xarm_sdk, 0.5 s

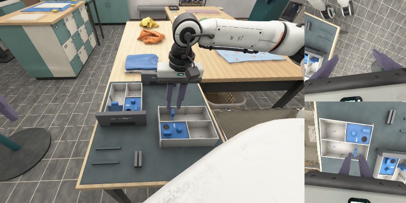R 376 -295 101, 0 0 -100, 55 84 0, 26. L 471 191 229, 0 0 -100, 0 100 0, 128. Base. Head -33 46. Camera 137 -44 468, 58 -38 -72, -55 -84 0
right.set_servo_cartesian([376.0, -294.6, 101.2, -179.8, 0.0, 146.7])
right.set_gripper_position(172)
left.set_servo_cartesian([470.9, 191.1, 229.5, -180.0, 0.0, -179.9])
left.set_gripper_position(850)
base.move(0.0, 0.0, 0.0)
head.move(-33.1, 46.0)

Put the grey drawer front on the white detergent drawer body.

right.set_servo_cartesian([418.7, -312.5, 103.4, -179.9, 0.3, 128.7])
right.set_gripper_position(192)
left.set_servo_cartesian([471.1, 191.0, 229.4, -180.0, 0.0, -179.9])
